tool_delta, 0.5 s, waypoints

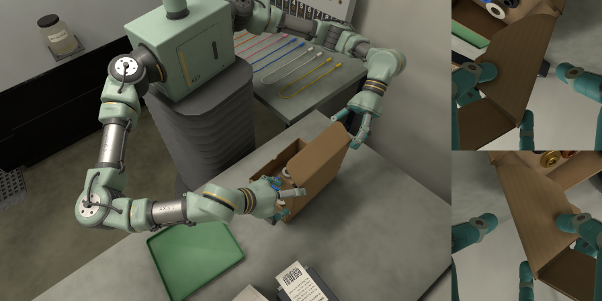R 89 672 327, 70 62 35, 23 -66 72, 71, tips 0 -44 147, 37 23 146, -38 21 147. L 286 672 496, -46 62 -63, 75 66 9, 71, tips 0 43 146, 38 -23 146, -37 -21 147. Base. Camera 869, -9 80 59, 99 12 0

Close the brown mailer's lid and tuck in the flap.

R549499512500500490501t500500500i501501500m500500500 L549501512500500510501t500500500i500499500m500500500 B500500500
